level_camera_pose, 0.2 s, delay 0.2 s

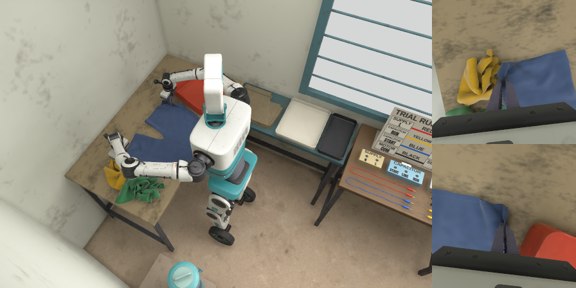R -392 1777 1419, -8 100 4, 47 0 88, 4. L -641 1726 957, -12 99 7, 47 0 88, 10. Base. Camera 2596, -4 85 52, 100 4 0
R402944605492600504547500588004 L340932489488599507547500588010 B500500500

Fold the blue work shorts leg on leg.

R403944607492600504547500588030 L340932489488599507547500588006
